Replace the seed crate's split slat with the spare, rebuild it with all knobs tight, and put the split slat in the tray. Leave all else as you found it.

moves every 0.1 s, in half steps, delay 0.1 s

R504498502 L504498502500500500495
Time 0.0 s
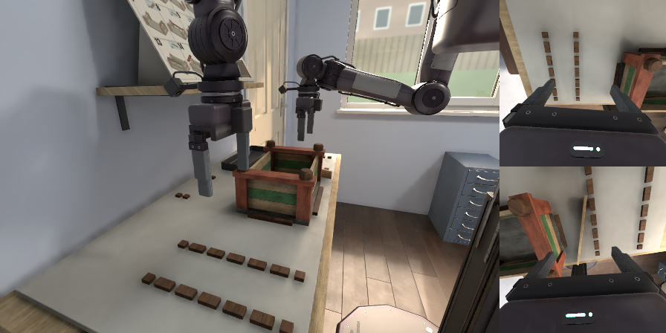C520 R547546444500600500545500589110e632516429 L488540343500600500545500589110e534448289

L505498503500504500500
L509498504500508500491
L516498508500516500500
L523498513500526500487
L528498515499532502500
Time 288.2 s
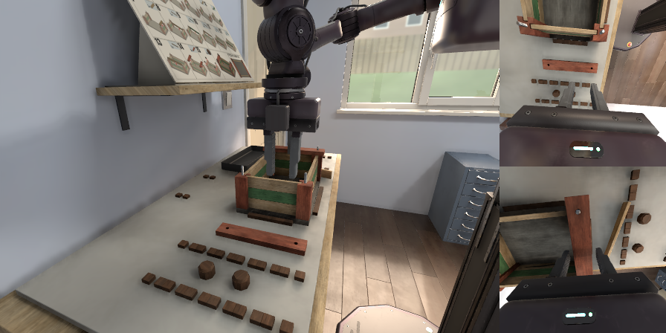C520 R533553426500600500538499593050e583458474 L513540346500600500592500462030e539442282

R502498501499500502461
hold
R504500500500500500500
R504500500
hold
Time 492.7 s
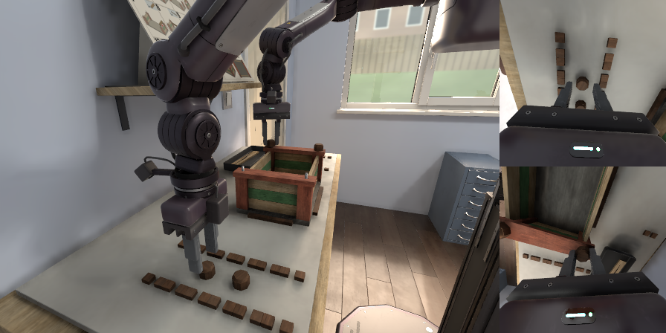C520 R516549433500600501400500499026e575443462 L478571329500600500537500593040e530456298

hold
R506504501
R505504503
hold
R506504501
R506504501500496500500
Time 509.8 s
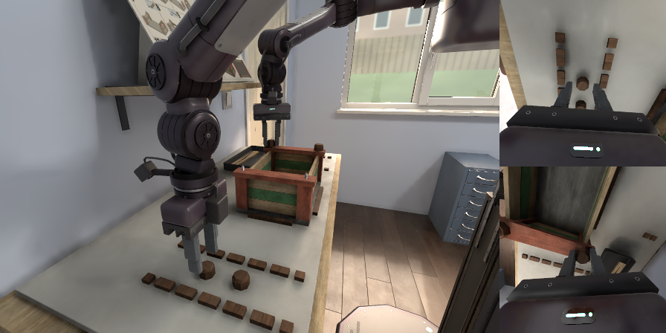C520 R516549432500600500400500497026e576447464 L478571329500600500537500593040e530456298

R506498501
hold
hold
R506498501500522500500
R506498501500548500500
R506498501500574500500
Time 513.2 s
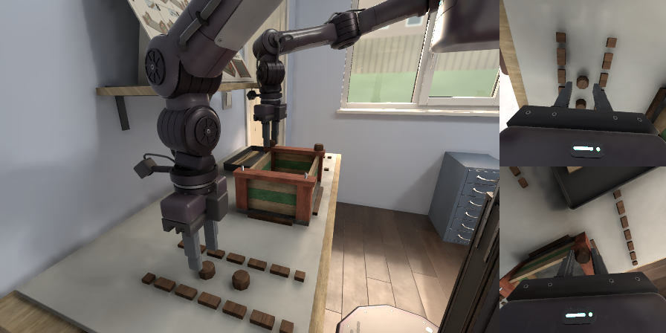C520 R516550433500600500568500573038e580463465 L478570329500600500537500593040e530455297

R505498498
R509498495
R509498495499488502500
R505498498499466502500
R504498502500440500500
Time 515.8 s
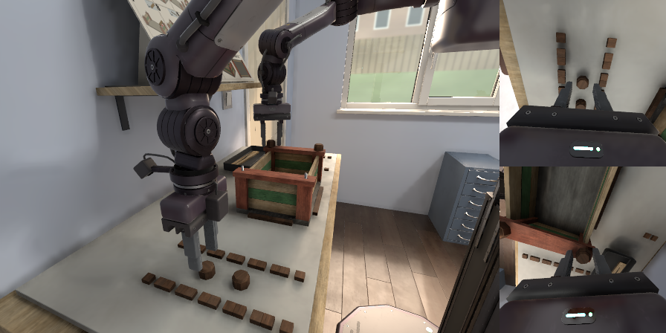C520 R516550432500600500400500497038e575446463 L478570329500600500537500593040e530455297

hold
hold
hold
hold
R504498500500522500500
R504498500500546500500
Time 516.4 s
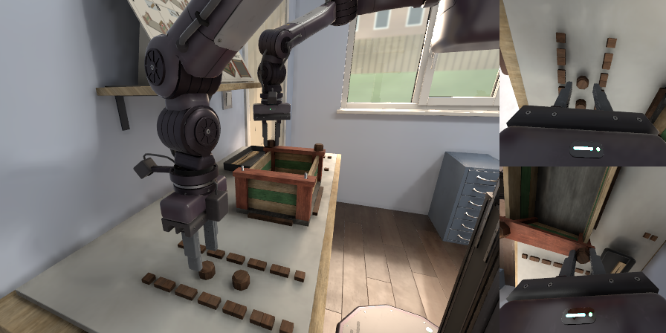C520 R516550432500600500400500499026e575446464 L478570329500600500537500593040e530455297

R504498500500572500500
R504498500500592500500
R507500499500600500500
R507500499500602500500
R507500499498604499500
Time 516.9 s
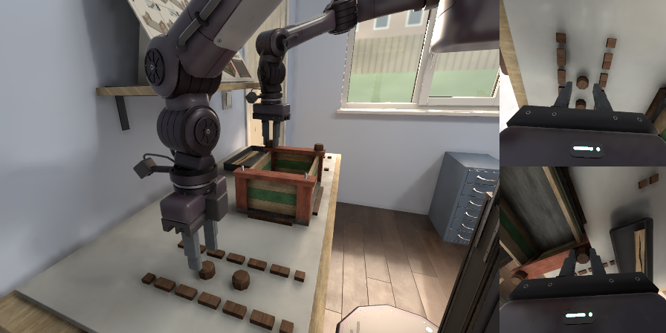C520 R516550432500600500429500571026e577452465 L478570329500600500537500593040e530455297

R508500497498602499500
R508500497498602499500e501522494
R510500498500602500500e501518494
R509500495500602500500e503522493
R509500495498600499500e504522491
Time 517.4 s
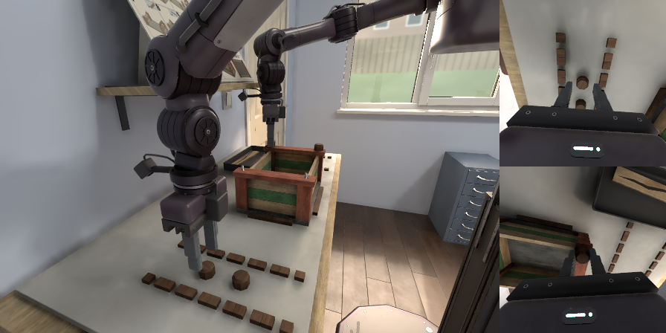C520 R516550433500600500520500598026e578458466 L478570329500600500537500593040e530455297

R509500495498580499500
R509500495500558500500
R509500495500530500500
hold
R509500495498500499500
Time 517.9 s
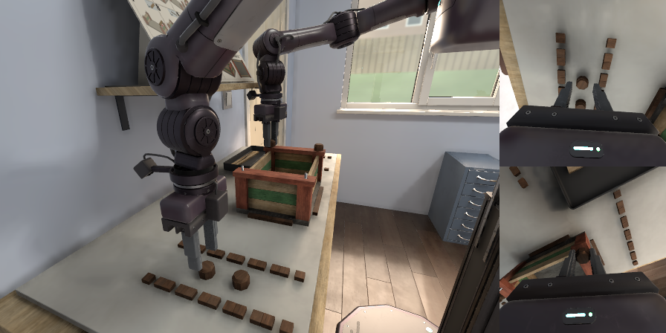C520 R516550433500600500569500573026e580462466 L478570329500600500537500593040e530455297

hold
R504498500500500500500 L504492500
hold
L502496501
hold
R504498502500500500500 L504494502
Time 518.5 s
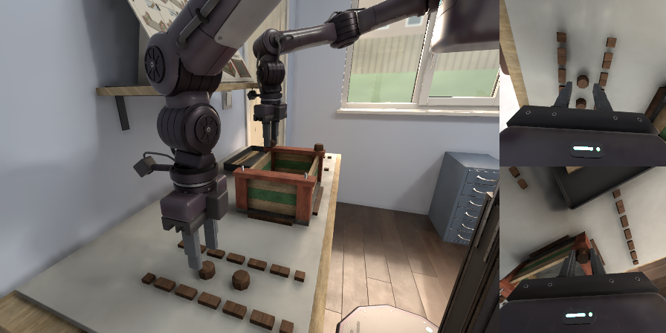C520 R516550433500600500569500572026e579462465 L478569329500600500537500593040e530455297

hold
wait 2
R504498502500500500515
R504498502500500500512
hold
hold
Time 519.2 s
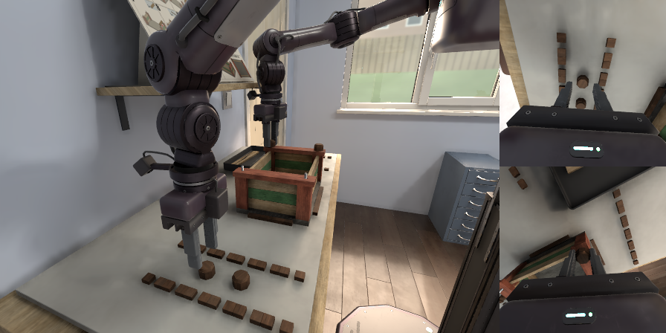C520 R516550433500600500569500572026e579462465 L478569329500600500537500593040e530455297

hold
hold
hold
R505498498
R507500494499498502500
R507500494497484501500
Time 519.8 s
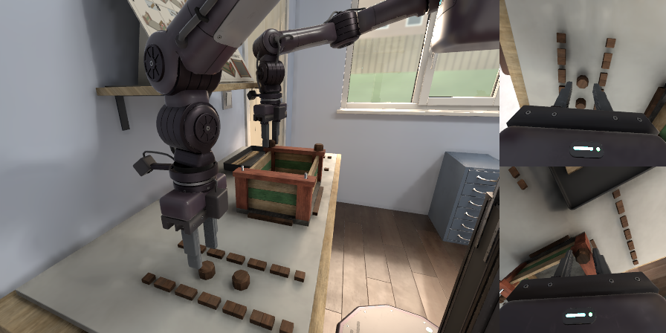C520 R516550433500600500570500572038e579462465 L478569329500600500537500593040e530455297

R507500499500464500500
R504498502500438500500
R504498500500414500500
R504498502500402500500
R504496502500398500500
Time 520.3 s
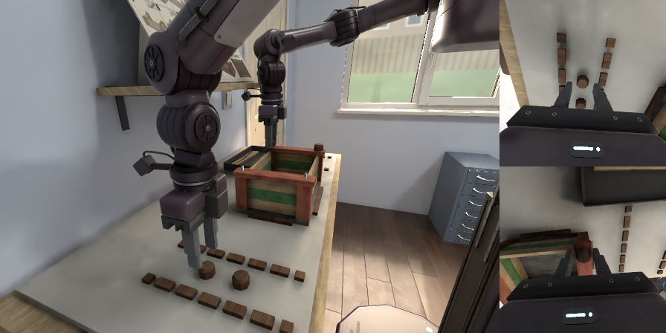C520 R516550432500600500531500595038e579461466 L478569329500600500537500593040e530455297

R504496500500398500500e489474491
R504498500500398500500e488472488
R504498502500398500500e490476489
R504498500500398500500e491478487
R504498502500396500500e491478485
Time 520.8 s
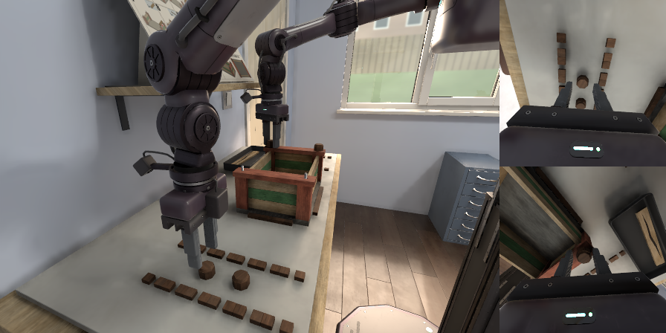C520 R516550432500600500438500579038e577454465 L478569329500600500537500593040e530455296

R502498501499396502500e491476487
R504500500500412500500
R504498500500434500500
R504496502500460500500
R504498502500484500500
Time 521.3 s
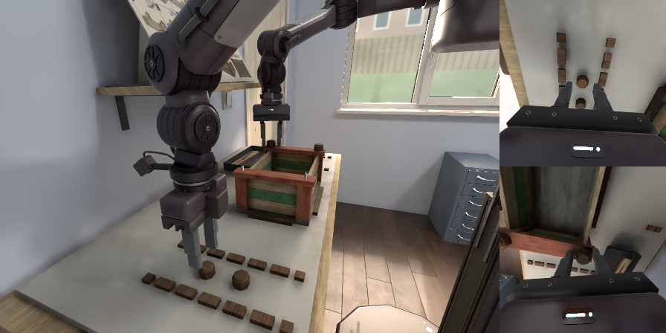C520 R516550432501600500400500505038e576448463 L478569329500600500537500593040e530455297

hold
hold
R504498502499500502462
hold
R505498503500500500500
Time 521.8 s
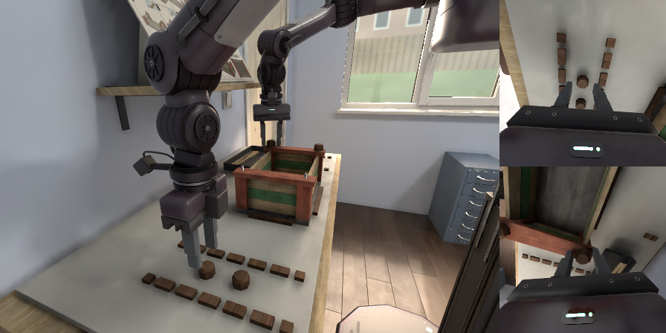C520 R516550432500600500400500497038e576447464 L478569329500600500537500593040e530455297

hold
hold
hold
hold
hold
hold
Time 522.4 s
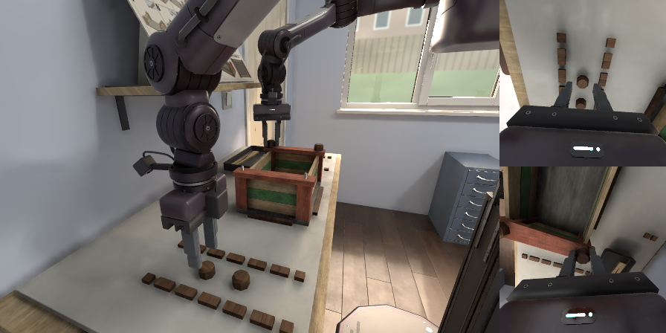C520 R516550432500600500400500497026e576447464 L478569329500600500537500593040e530455297

hold
hold
R507498499
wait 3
R506498501500522500500
R506498501500548500500
R507498499500572500500
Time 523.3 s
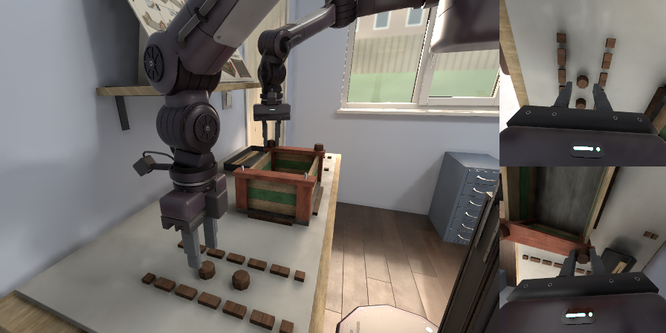C520 R516550432500600500400500504026e576448464 L478569329500600500537500593040e530455296

R507498499500592500500
R507498499498602499500e501524494
R507498499498604499500
R508498497498604499500
R508498497498604499500
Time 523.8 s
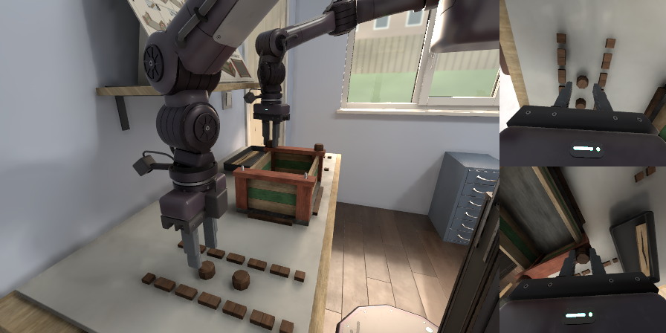C520 R516550432500600500436500577026e577454465 L478569329500600500537500593040e530455296

R508498497498604499500
R509498495498604499500
R509498495498604499500e502518492
R509500495498600499500
R510500493498582499500
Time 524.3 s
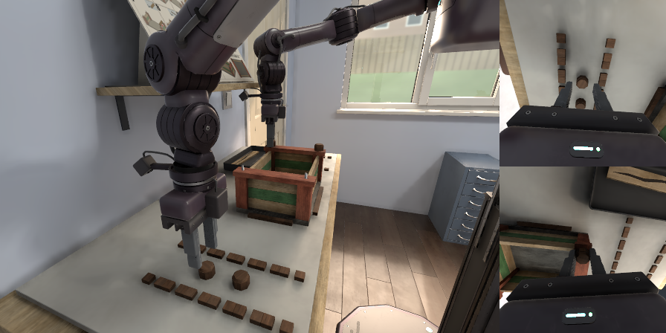C520 R516550433500600500529500596026e579460466 L478569329500600500537500593040e530455296

R510498493498560499500
R510500493498532499500
hold
hold
R504498500500500500500 L504492500
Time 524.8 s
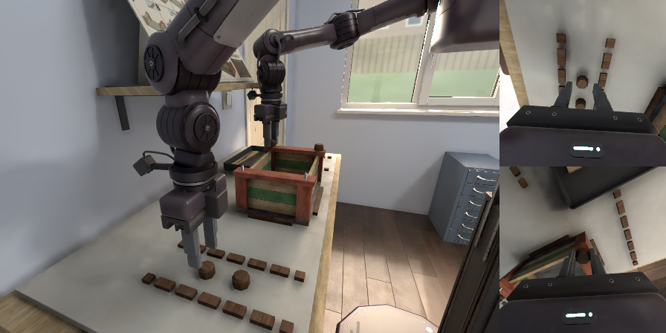C520 R516550433500600500569500573026e580463466 L478569329500600500537500593040e530455296

hold
hold
hold
R504498502 L504494502
hold
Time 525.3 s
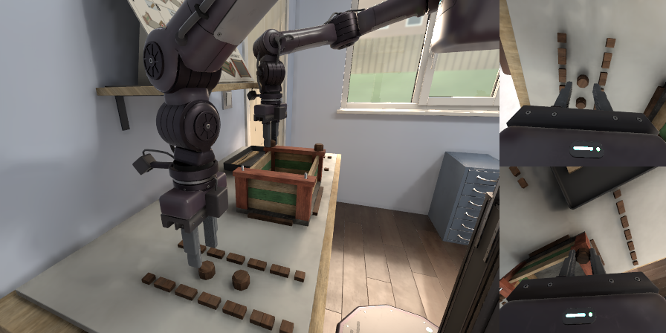C520 R516550433500600500569500573026e580463466 L478568329500600500537500593040e530454296

hold
hold
R504498502500500500514
R504498502500500500512
hold
hold
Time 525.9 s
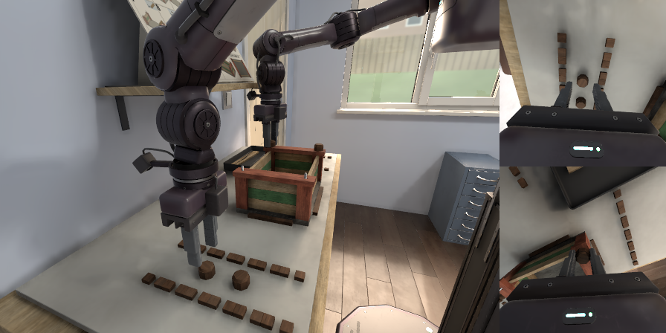C520 R516550433500600500569500573026e580463465 L478568329500600500537500593040e530454296

hold
R504498500
hold
R506498496
R508498493
R508498493500486500500
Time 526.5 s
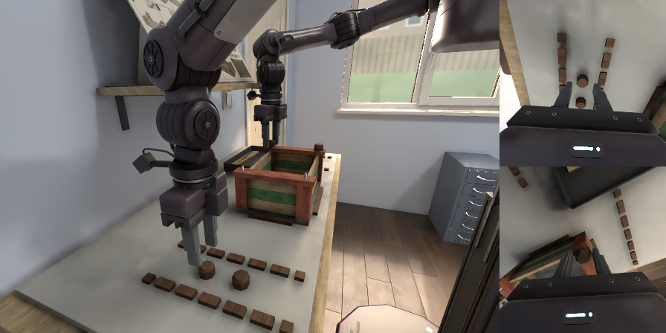C520 R516550433500600500569500573038e580463465 L478568329500600500537500593040e530454296

R506498496500466500500
R504498500499440502500
R504498502499414502500e491474496
R505498503500402500500e485462493
R504498502500398500500e487466490
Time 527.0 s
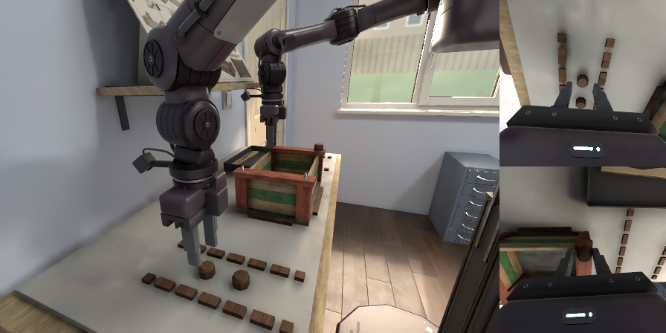C520 R516550432500600500521500598038e579460466 L478568329500600500537500593040e530454296

R504498502500398500500
R504498500500398500500
R504498500500396500500
R504498502500398500500
R505498503500398500500e489472486
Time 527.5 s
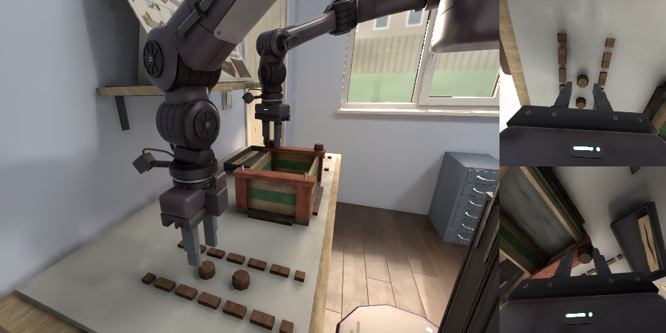C520 R517550432500600500430500572038e577453465 L478568329500600500537500593040e530454296

R504498500500398500500
R504496502500412500500
R504496502500432500500
R504498502500458500500
hold
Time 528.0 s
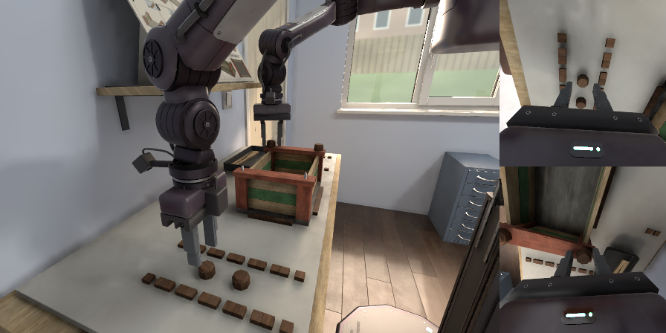C520 R517550432501600500400501500038e575446463 L478568329500600500537500593040e530455296

R504498502499498502500
R504498502499500502462
hold
hold
hold
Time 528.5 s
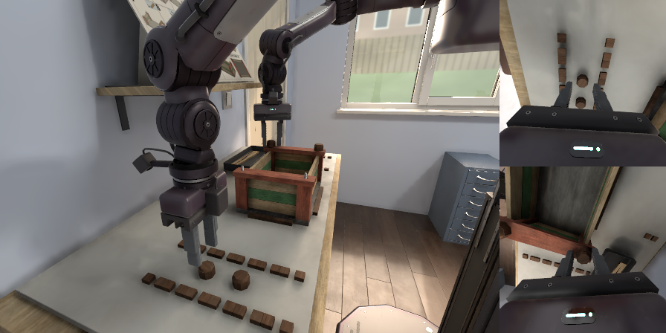C520 R516550432500600500400500497029e575445463 L478568329500600500537500593040e530455296

hold
hold
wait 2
R506500501500522500500
R506500501500548500500
R506500501500574500500
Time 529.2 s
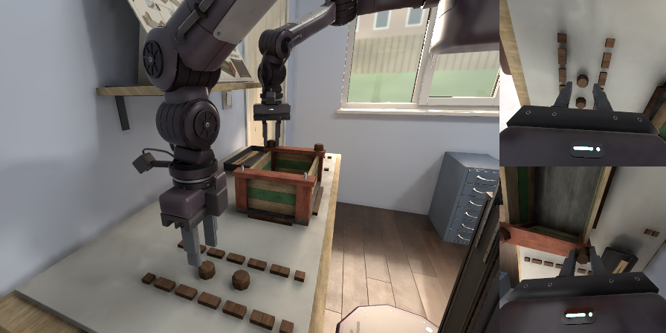C520 R516550432500600500400500509026e575446464 L478568329500600500537500593040e530455296

R507500499500592500500
R507500499500602500500
R507500499498604499500
R510500498498604499500
R510500498498606499500
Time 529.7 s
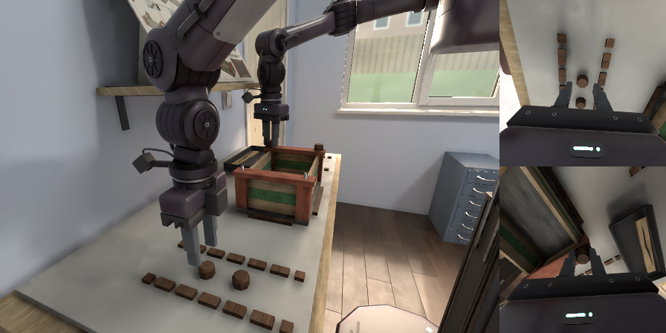C520 R516550432500600500444500583026e577453465 L478568329500600500537500593040e530455296

R510500498498606499500e503522493
R511500496498604499500
R511500496498604499500
R511502494498600499500
R510500493498582499500 L503496499
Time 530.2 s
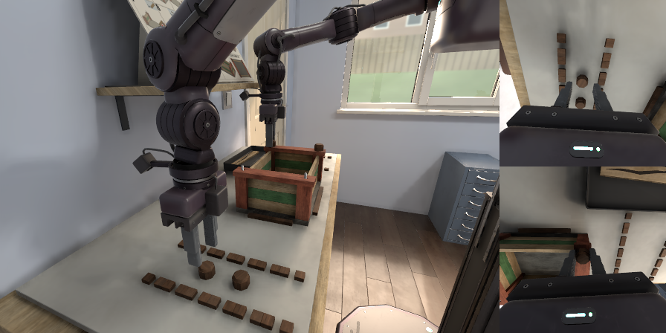C520 R516549433500600500538500593026e579459466 L478568329500600500538500593040e530454296

R510500493498558499500
R510500492498532499500
hold
hold
R504498500500500500500 L504492500
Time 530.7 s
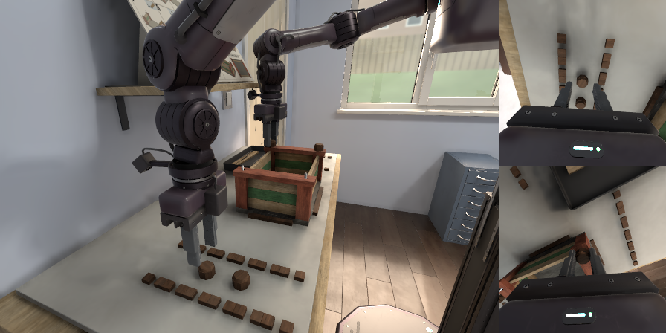C520 R516549433500600500569500573026e580463466 L478568329500600500537500593040e530454296

hold
hold
hold
R504498502 L504494502
hold
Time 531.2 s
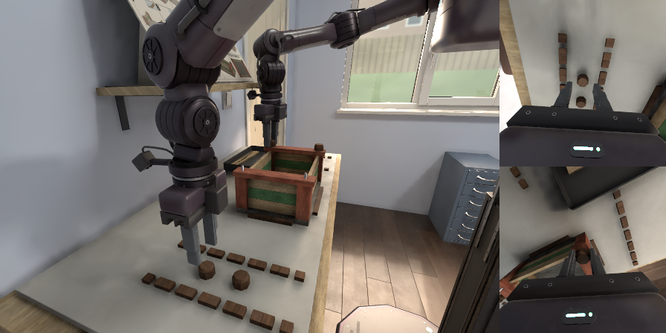C520 R516550433500600500569500573026e580463466 L478567329500600500537500593040e530454296

hold
hold
R504496500500500500514
R504496500500500500512
hold
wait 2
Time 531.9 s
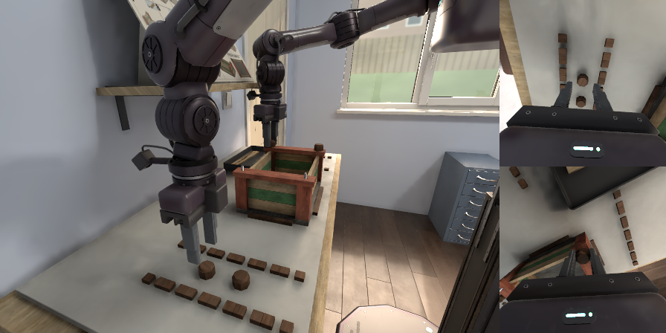C520 R516550433500600500569500573027e580463466 L478566329500600500537500593040e530454295

R505498503
hold
R505500498
R508500493
R510500493500486500500
R507500499500464500500
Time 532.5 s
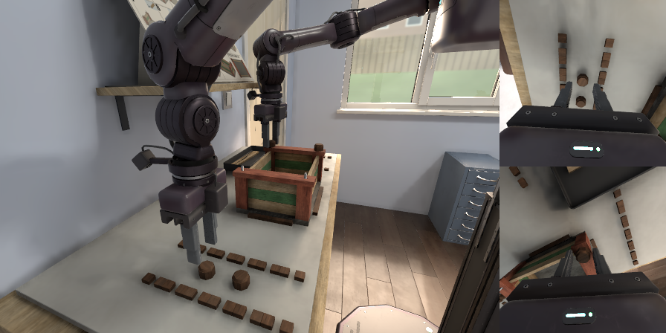C520 R516550432500600500569500573038e580463465 L478566329500600500537500593040e530454296

R504498502500438500500
R503498499498416499500
R504498500499402502500
R504498502499398502500
R504498502500398500500e487474490
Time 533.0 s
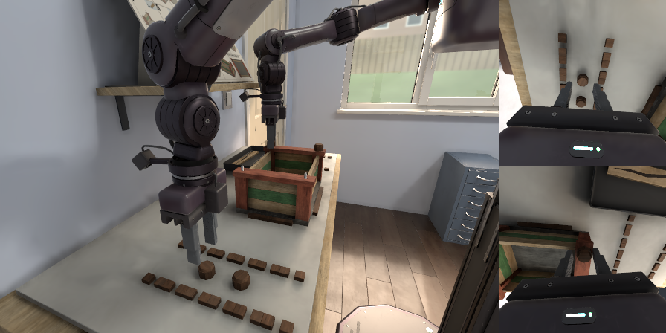C520 R516550432500600500512500599038e579460466 L478566329500600500537500593040e530454296

R504498502500398500500e488472488
R504498500500396500500e490476489
R504498500500398500500e491476487
R504498502500398500500
R504496502500398500500
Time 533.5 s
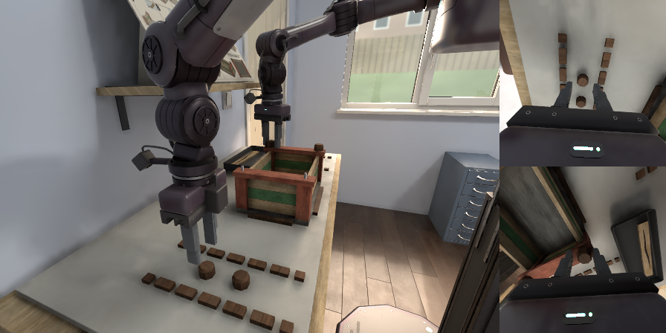C520 R517550432500600500424500565038e577453465 L478566329500600500537500593040e530454295

R506498501500412500500
R504498500500432500500
R504500502500458500500
hold
R504498502499498502500
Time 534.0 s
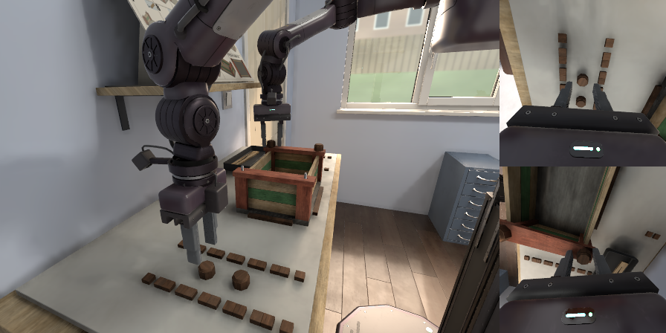C520 R517550432501600500400501498038e576448464 L478566329500600500537500593040e530454296

R504498500499500502462
hold
hold
hold
hold
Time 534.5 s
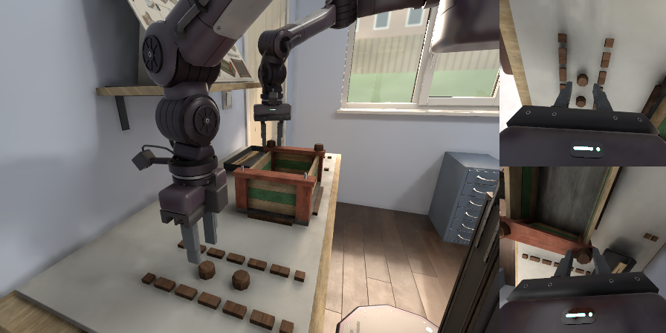C520 R517550432500600500400500497038e576448464 L478566329500600500537500593040e530454296

hold
hold
hold
R506498501500522500500
R506498501500548500500
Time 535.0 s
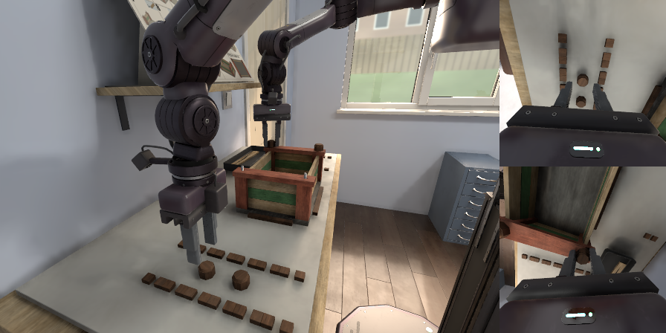C520 R516550432500600500400500499026e576448464 L478567329500600500537500593040e530454295

R506498501500572500500
R506498501500592500500e501520494
R506498501500602500500
R509498500500604500500
R509498500498606499500
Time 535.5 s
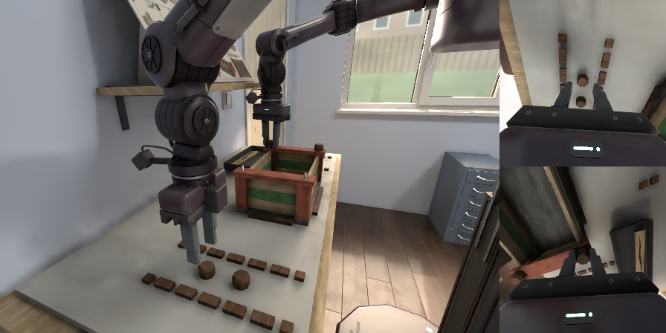C520 R516550432500600500429499570026e577453465 L478566329500600500537500593040e530454295

R509500500498604499500
R510500498498604499500
R511500496498604499500e502520492
R511500496498604499500e500518491
R511500494498600499500e502520490
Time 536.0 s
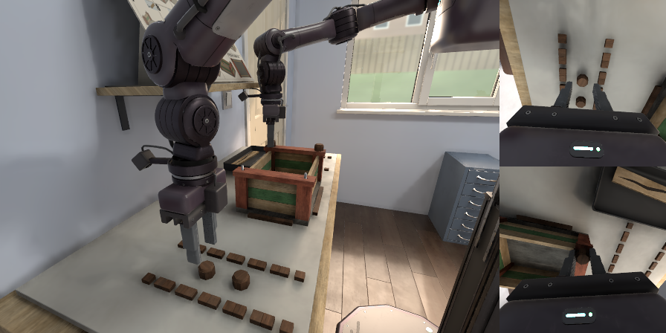C520 R516550433499600500519500598026e579459466 L478567329500600500537500593040e530454295

R510500493498582499500
R510500492498558499500
R510500492498532499500
hold
hold
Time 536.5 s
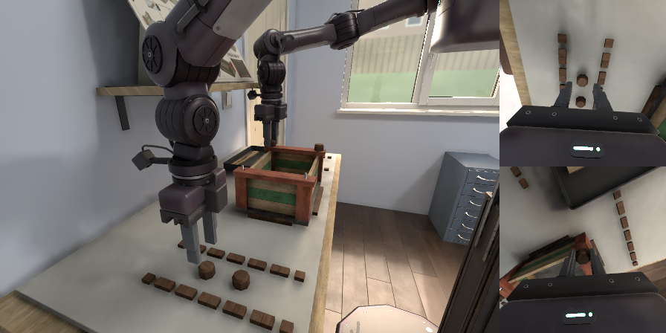C520 R516550433499600500569500573026e580463466 L478566329500600500537500593040e530454295

R504498500500500500500 L504492500
hold
hold
R505496498
R504498502 L502492501
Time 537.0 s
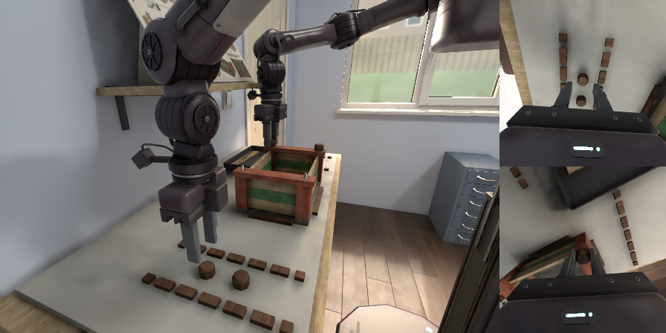C520 R516550433500600500569500573026e580463466 L478566329500600500537500593040e531453295

hold
hold
hold
R505498503500500500500 L505492503
hold
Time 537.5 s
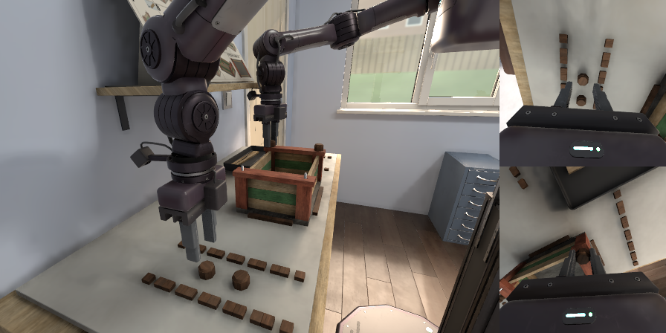C520 R516550433500600500569500573026e580463466 L478565329500600500537500593040e531453295

hold
L503498499
hold
R504498500500500500514
R504498500500500500512
hold
